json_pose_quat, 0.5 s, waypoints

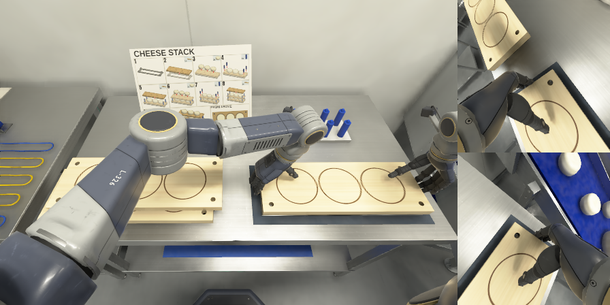R 459 -538 64, -3 39 -92, 0 -92 -39, 96, tips 15 -12 123, 21 99 126, 4 99 126, -12 105 123, -28 104 102. L 458 -141 64, -1 -38 -93, 2 -93 38, 96, tips 15 12 123, 21 -101 126, 4 -101 126, -12 -106 122, -28 -104 102. Base. Head 0 52. Camera 109 -3 636, 62 0 -78, 0 -100 0
{"right": {"position": [0.459, -0.538, 0.064], "rotation": [0.198, -0.980, -0.001, 0.013], "gripper": 0.096, "thumb": [0.015, -0.012, 0.123], "index": [0.021, 0.099, 0.126], "middle": [0.004, 0.099, 0.126], "ring": [-0.012, 0.105, 0.123], "little": [-0.028, 0.104, 0.102]}, "left": {"position": [0.458, -0.141, 0.064], "rotation": [0.192, 0.981, 0.008, -0.008], "gripper": 0.096, "thumb": [0.015, 0.012, 0.123], "index": [0.021, -0.101, 0.126], "middle": [0.004, -0.101, 0.126], "ring": [-0.012, -0.106, 0.122], "little": [-0.028, -0.104, 0.102]}, "base": [0.000, 0.000, 0.000], "head": [-0.001, 0.900]}

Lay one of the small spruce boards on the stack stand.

{"right": {"position": [0.457, -0.544, 0.061], "rotation": [0.213, -0.977, -0.003, 0.014], "gripper": 0.092, "index": [0.020, 0.095, 0.127], "middle": [0.004, 0.095, 0.126], "ring": [-0.012, 0.106, 0.122], "little": [-0.028, 0.105, 0.101]}, "left": {"position": [0.455, -0.138, 0.065], "rotation": [0.204, 0.979, 0.008, -0.011], "index": [0.021, -0.105, 0.124], "middle": [0.003, -0.097, 0.126], "ring": [-0.013, -0.106, 0.122], "little": [-0.028, -0.105, 0.101]}, "head": [0.002, 0.900]}
